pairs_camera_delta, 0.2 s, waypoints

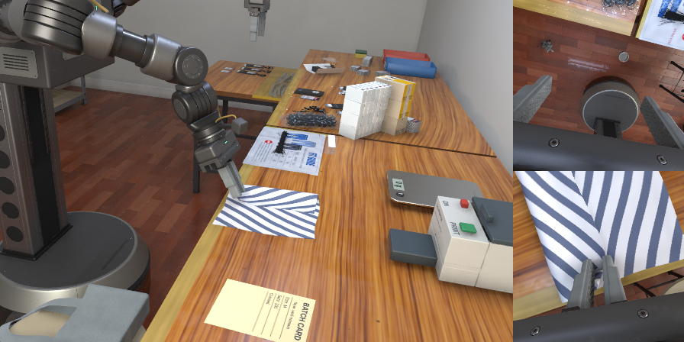R -42 41 983, 41 88 24, -33 39 -86, 12. L 3 -427 1421, -7 90 43, -20 41 -89, 110. Camera 1237, 7 -90 -43

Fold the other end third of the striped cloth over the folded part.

R: position x=+0 y=-1 z=-4 rotation rx=+0.0 ry=-0.1 rz=-0.1 grip=+10 | L: position x=+0 y=+0 z=+0
